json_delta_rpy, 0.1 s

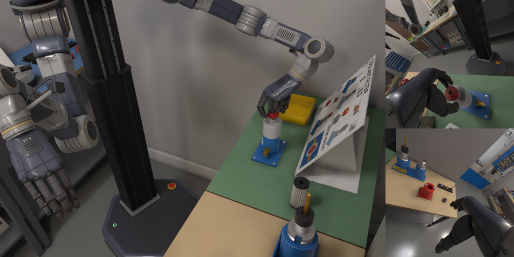R 443 -392 330, 0 0 -100, 100 0 0, 96, tips 15 -12 123, 21 106 124, 4 106 125, -13 107 122, -28 104 102. L 466 289 178, 0 0 -100, 49 87 0, 47, tips 15 -16 125, 24 -78 125, 7 -77 125, -10 -40 66, -21 -39 60. Base. Camera 992 -455 838, -62 47 -63, 65 76 -7

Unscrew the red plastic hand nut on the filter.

{"left": {"position": {"x": 0.5, "y": -0.2, "z": 0.0}, "rotation": {"roll": -0.2, "pitch": -0.4, "yaw": -10.9}}}
